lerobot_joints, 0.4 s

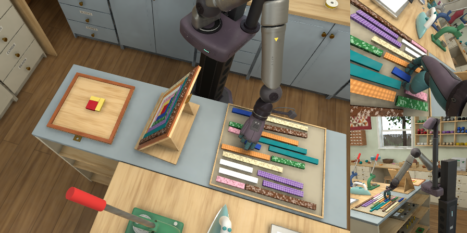R joints -80 47 -13 98 -60 23 108, 320 483 906, 0 0 -100, 95 32 0, 28, tips 15 25 124, 23 68 125, 7 68 126, -10 40 66, -22 39 59. Torso joints 745. Base. Camera 819 525 1894, -33 -31 -89, -70 72 1
{"j1.pos": -79.6, "j2.pos": 47.5, "j3.pos": -12.7, "j4.pos": 98.0, "j5.pos": -60.0, "j6.pos": 23.2, "j7.pos": 108.3, "grip.pos": 29, "thumb_x.pos": 14.8, "thumb_y.pos": 25.1, "thumb_z.pos": 124.2, "index_x.pos": 23.5, "index_y.pos": 68.4, "index_z.pos": 125.2, "middle_x.pos": 6.5, "middle_y.pos": 68.4, "middle_z.pos": 125.6, "ring_x.pos": -9.5, "ring_y.pos": 40.4, "ring_z.pos": 66.0, "little_x.pos": -21.5, "little_y.pos": 39.3, "little_z.pos": 59.2, "t1.pos": 744.6, "forward.pos": 0.0, "left.pos": 0.0, "turn_left.pos": 0.0}

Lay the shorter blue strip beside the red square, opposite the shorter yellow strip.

{"j1.pos": -79.6, "j2.pos": 47.5, "j3.pos": -12.7, "j4.pos": 98.0, "j5.pos": -60.0, "j6.pos": 23.2, "j7.pos": 108.3, "grip.pos": 15, "thumb_x.pos": 14.9, "thumb_y.pos": 32.4, "thumb_z.pos": 124.2, "index_x.pos": 23.5, "index_y.pos": 60.5, "index_z.pos": 125.3, "middle_x.pos": 6.5, "middle_y.pos": 58.2, "middle_z.pos": 124.7, "ring_x.pos": -9.6, "ring_y.pos": 40.5, "ring_z.pos": 66.0, "little_x.pos": -21.4, "little_y.pos": 39.3, "little_z.pos": 59.2, "t1.pos": 744.6, "forward.pos": 0.0, "left.pos": 0.2, "turn_left.pos": 0.0}
